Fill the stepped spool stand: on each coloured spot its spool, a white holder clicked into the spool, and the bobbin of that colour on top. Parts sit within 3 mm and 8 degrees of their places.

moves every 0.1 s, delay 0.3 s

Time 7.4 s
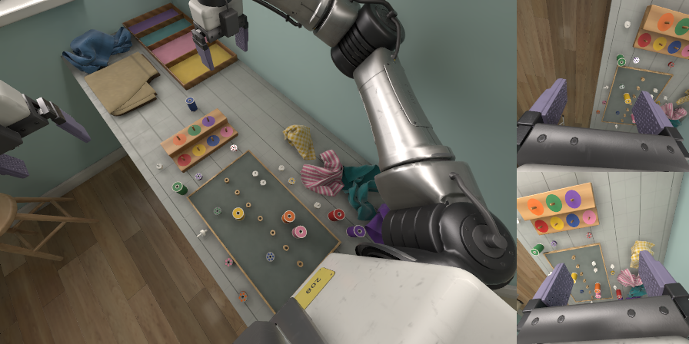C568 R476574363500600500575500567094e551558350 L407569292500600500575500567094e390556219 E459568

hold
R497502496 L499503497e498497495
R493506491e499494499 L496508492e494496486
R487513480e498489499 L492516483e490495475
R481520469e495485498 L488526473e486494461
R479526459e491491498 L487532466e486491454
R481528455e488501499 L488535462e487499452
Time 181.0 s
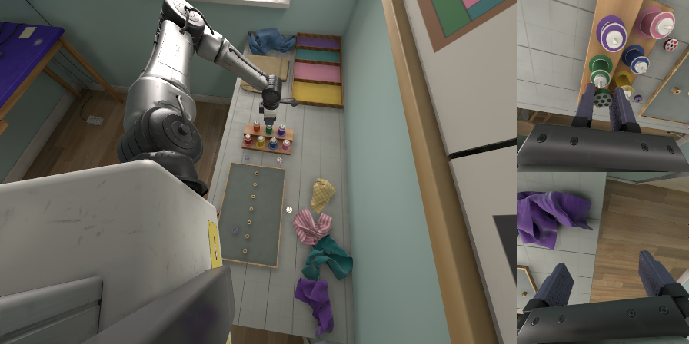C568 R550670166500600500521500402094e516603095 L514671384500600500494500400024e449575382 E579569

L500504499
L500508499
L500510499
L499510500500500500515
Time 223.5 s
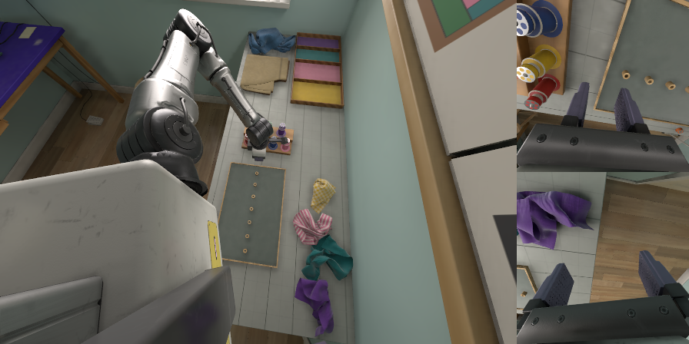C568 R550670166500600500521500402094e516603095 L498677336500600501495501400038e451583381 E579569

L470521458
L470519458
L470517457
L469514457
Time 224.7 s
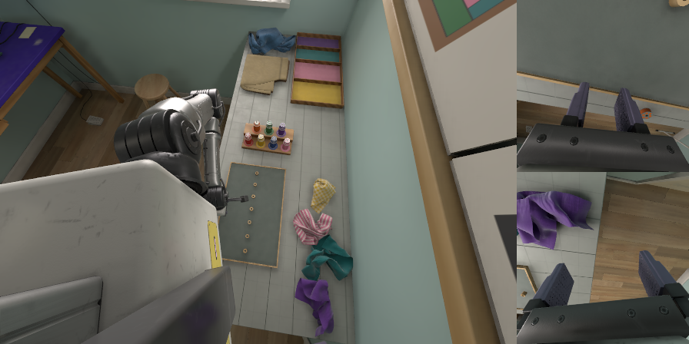C568 R548669166500600500520500402094e513603094 L459692281500600500494500400038e452629359 E579569

L476506467e490523468
L485511479
L494512490
L498509498
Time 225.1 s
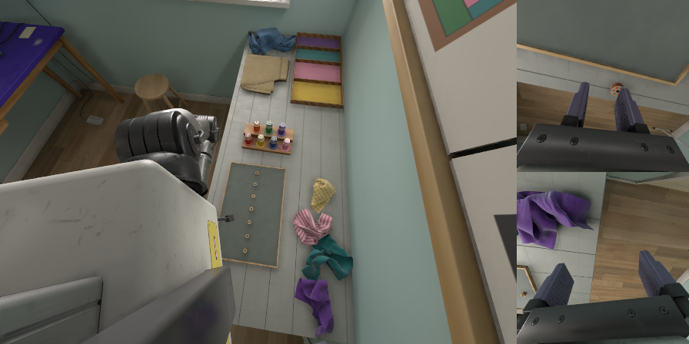C568 R548669166500600500520500402094e513603094 L446691264500600500494500400038e446642344 E579569

hold
L500500500
hold
L500501500
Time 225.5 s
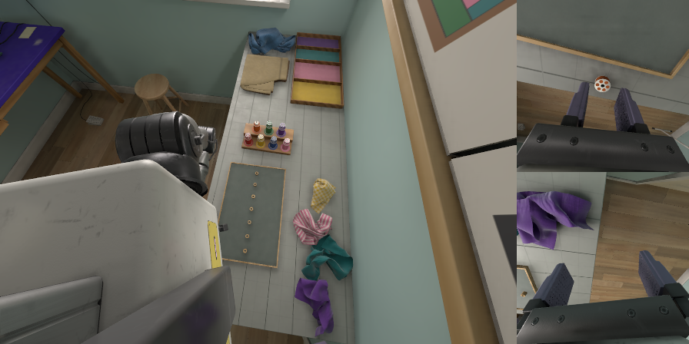C568 R550670166500600500521500402094e516603095 L445695259500600500494500400038e447644341 E579569

L500507500
L501512500
L501515500
L501514500500500500477
L500511501
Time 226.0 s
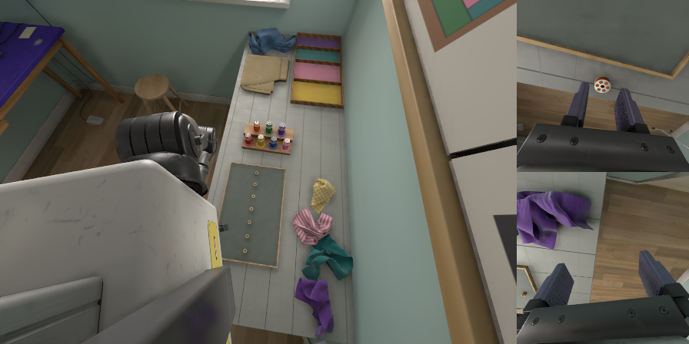C568 R550670166500600500521500402094e516603095 L445697259500600500494500400038e447644340 E579569

L500508500
L500504500
hold
hold
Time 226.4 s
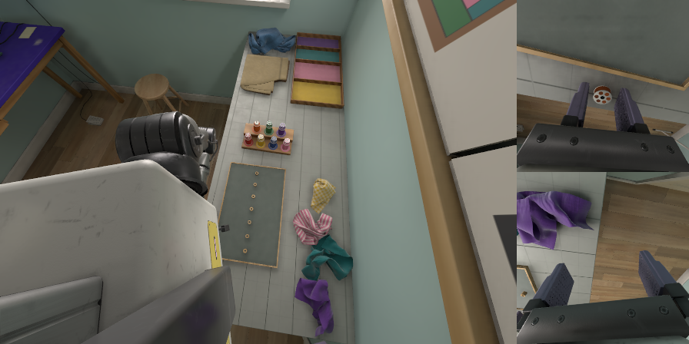C568 R550670166500600500521500402094e516603095 L445703259500600500494500400032e447644340 E579569

hold
hold
L500494500
L500486501e502499503
L502478505e502496508
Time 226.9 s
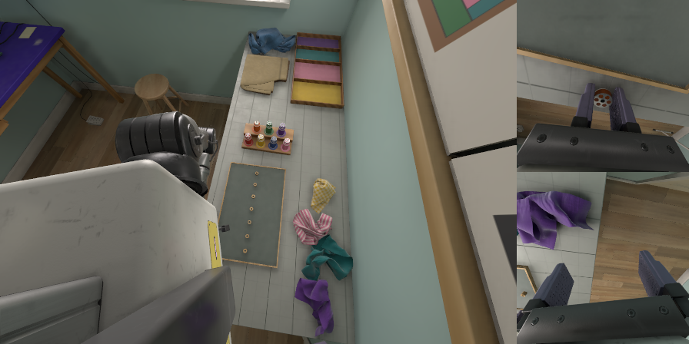C568 R550670166500600500521500402094e516603095 L445703259500600500494500400024e447644340 E579569

L504474509e501493512
L504479511
L504487509
L503494505
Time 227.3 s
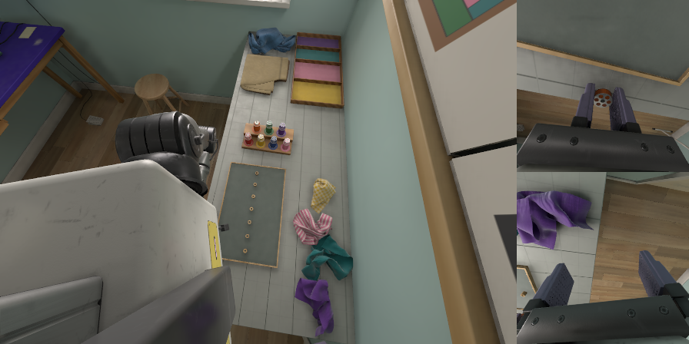C568 R548669166500600500520500402094e513603094 L444696261500600500494500400024e447642343 E579569

hold
hold
hold
L502496505
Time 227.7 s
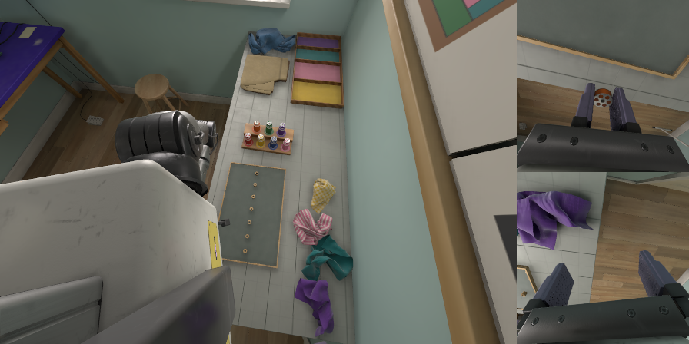C568 R548669166500600500520500402094e513603094 L445691264500600500493500400024e447641345 E579569

L505493512
L510498525
L515506535
L519509545e511464538
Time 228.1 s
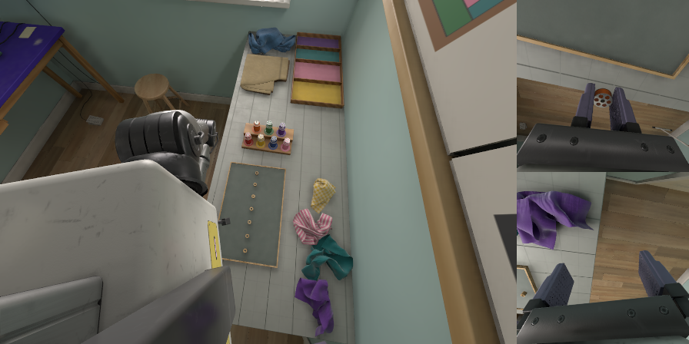C568 R548669166500600500520500402094e513603094 L446689266500600500493500400024e447639348 E579569

L521508550e511458540
L523504553
L523500554
L523495554
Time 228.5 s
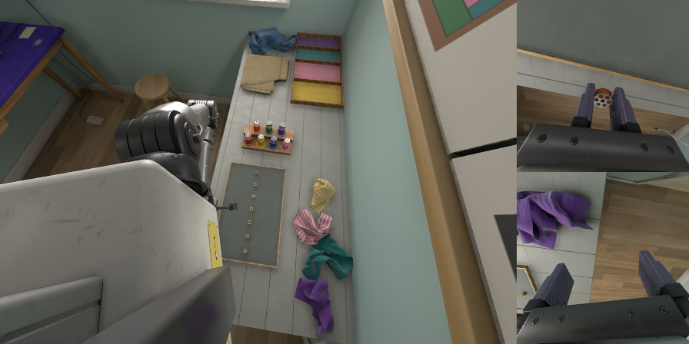C568 R548669166500600500520500402094e513603094 L454692284500600500493500400024e451625362 E579569

L523492554
L523488553
L522485552
L521482551
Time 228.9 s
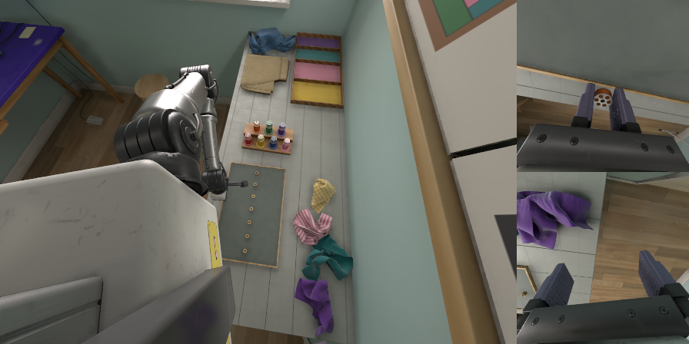C568 R548669166500600500520500402094e513603094 L464691306500600500494500400024e450603376 E579569

L521479550
L521476548
L521474547
L520473548
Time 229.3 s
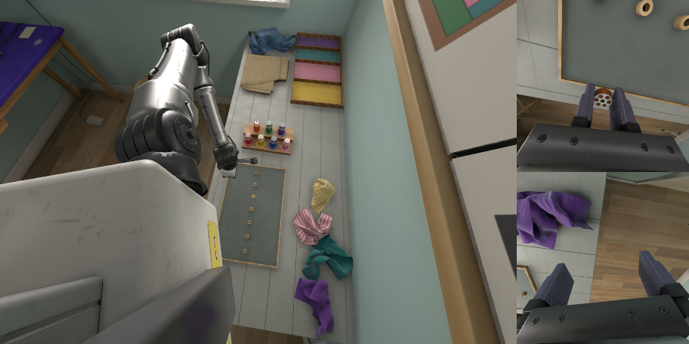C568 R548669166500600500520500402094e513603094 L474682331500600500494500400024e446581381 E579569

L520474548
L521481550
L523490552
L523496553
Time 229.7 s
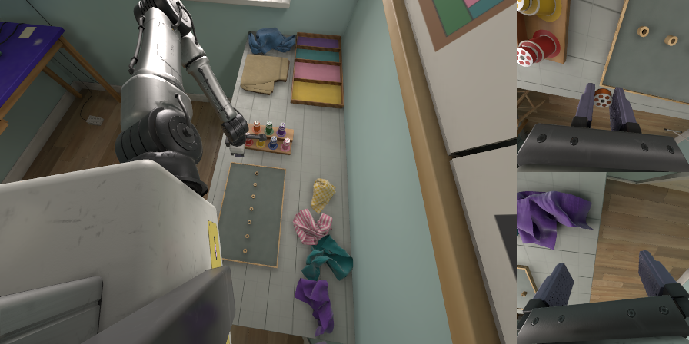C568 R548669166500600500520500402094e513603094 L481672348500600500494500400024e439564381 E579569

L523497553
L522499551
L520502546
L515505533
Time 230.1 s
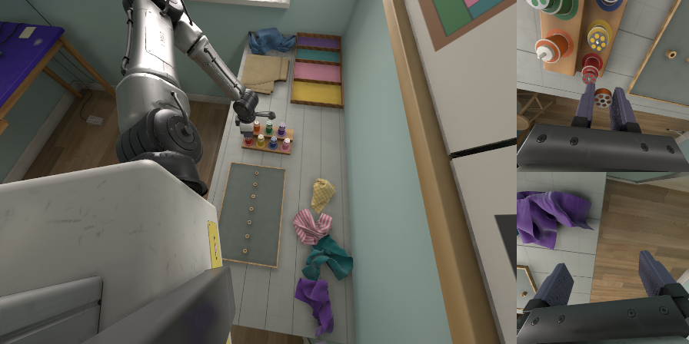C568 R548669166500600500520500402094e513603094 L492669373500600500494500400024e439561381 E579569

L508506519
L503505508
hold
hold
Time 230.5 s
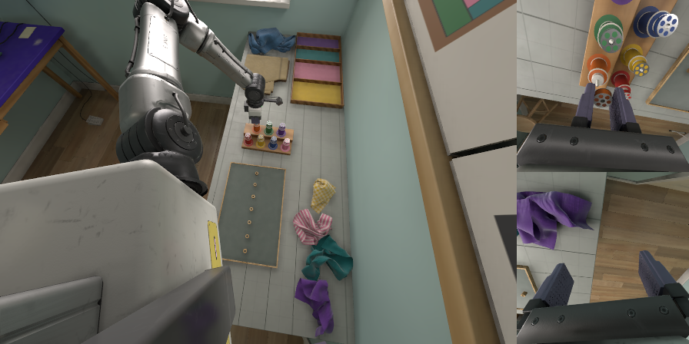C568 R548669166500600500520500402094e513603094 L498670385500600500494500400024e441565382 E579569

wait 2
L500504500
L500508501
L500510500
L500510500500500500515
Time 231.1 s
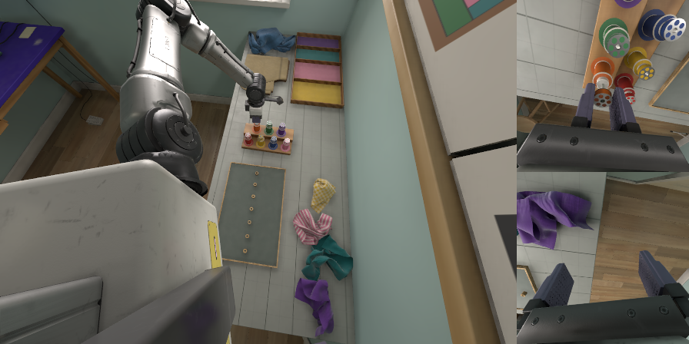C568 R548669166500600500520500402094e513603094 L498671386500600500494500400024e442566382 E579569

L500510500
L500509500
hold
hold
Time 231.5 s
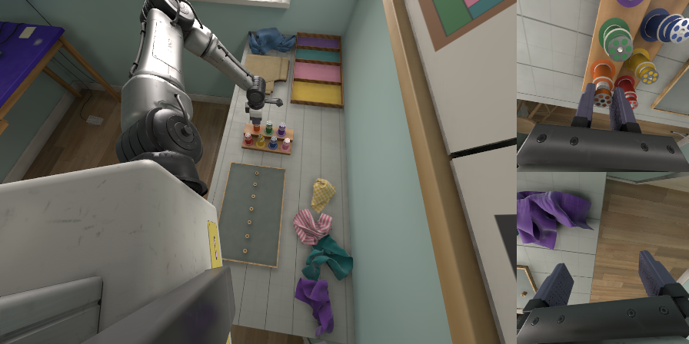C568 R548669166500600500520500402094e513603094 L498676386500600500494500400024e443569382 E579569

hold
hold
hold
hold
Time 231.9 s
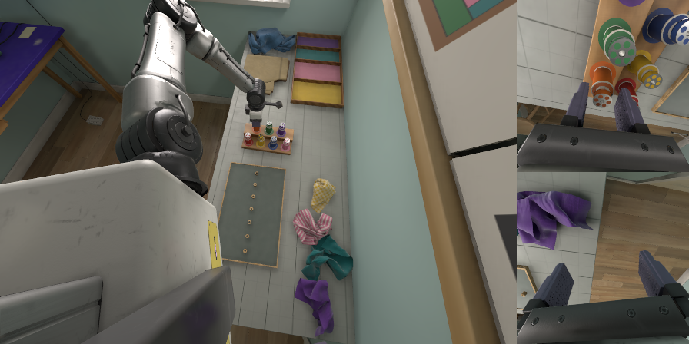C568 R548669166500600500520500402094e513603094 L498677386500600500494500400039e444569382 E579569

L501491500
L500480500500500500540
L499465497500500500540
L496454492500500500540e479472495
L492452480500500500540
L488459469499500500540
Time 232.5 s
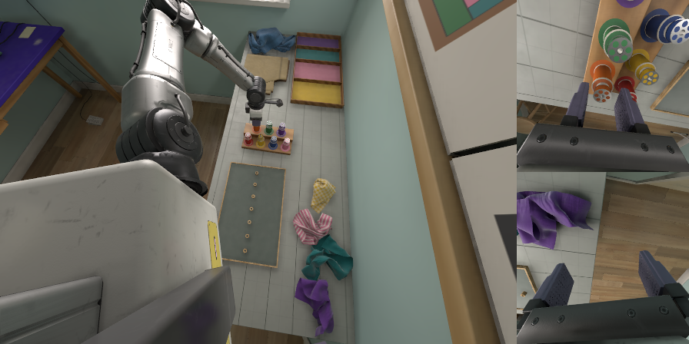C568 R548669166500600500520500402094e513603094 L498671386500600500494500400039e441564382 E579569

L485476464499500500540
L485493464499500500540
L486511465
L487517468
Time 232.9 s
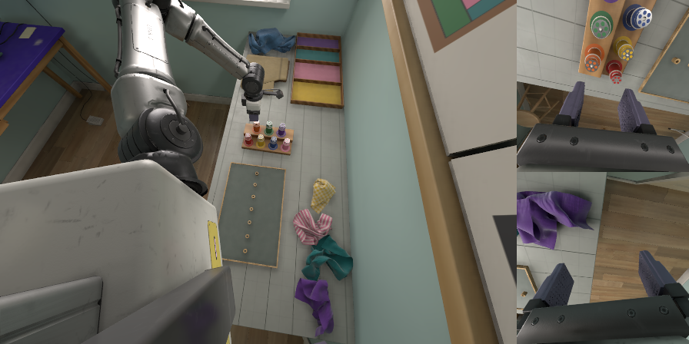C568 R550670166500600500521500402094e516603095 L494653375500600500494500400063e432553378 E579569

L489501471
L490481475
L493475483
L496481491
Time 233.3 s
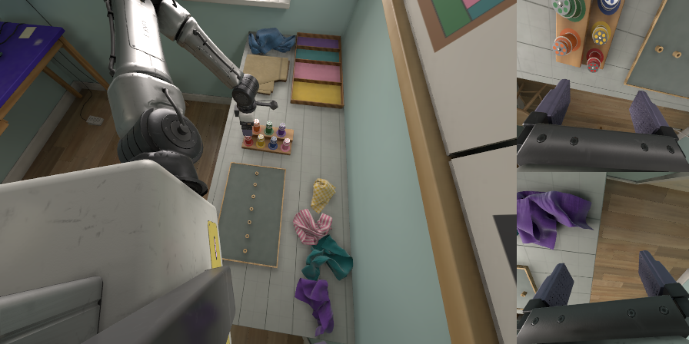C568 R550670166500600500521500402094e516603095 L488656361500600500494500400094e432552378 E579569

L498490496
hold
hold
L500500500
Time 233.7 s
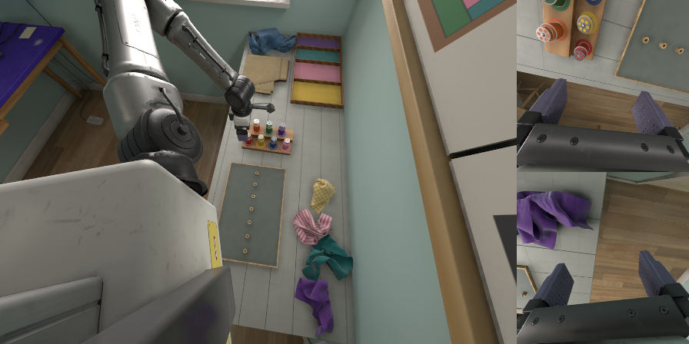C568 R550670166500600500521500402094e516603095 L486648356500600500494500400094e429547376 E579569

hold
hold
hold
hold
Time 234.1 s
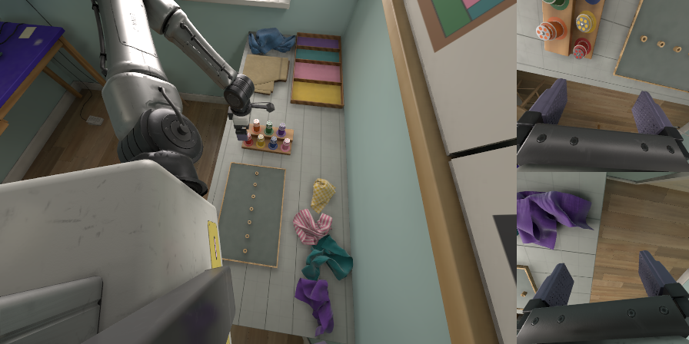C568 R550670166500600500521500402094e516603095 L486647356500600500494500400094e428547376 E579569

hold
hold
hold
hold
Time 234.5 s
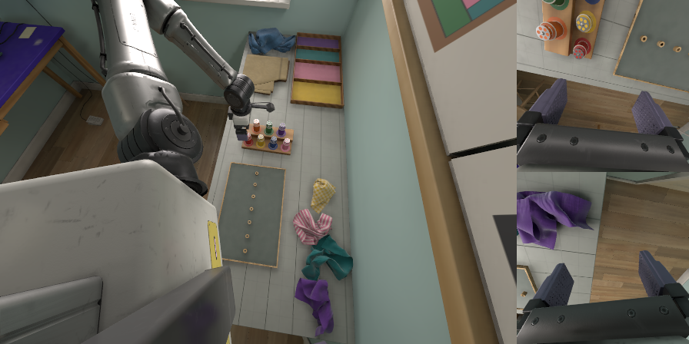C568 R550670166500600500521500402094e516603095 L486647356500600500494500400094e428547376 E579569

done
